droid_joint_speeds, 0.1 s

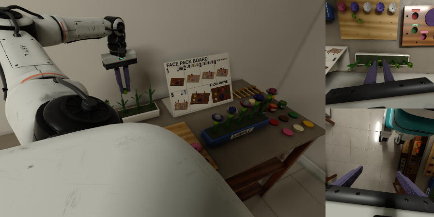R joints 99 42 -62 119 -65 115 -95, 331 -169 373, 0 0 -100, 0 100 0, 128. L joints 62 119 -76 81 -75 83 -117, 163 714 219, 0 -1 -100, -98 -18 0, 19. Torso joints 403. Base. Head 69 39. Camera 101 80 604, 28 73 -63, 93 -36 0

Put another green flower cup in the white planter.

[0.00, 0.00, 0.00, 0.00, 0.00, 0.00, 0.00, 0.00, -0.02, -0.16, 0.05, -0.58, -0.03, 0.12, -0.89, 1.00, -0.001, 0.000, 0.000, 0.00, 0.00, 0.00]
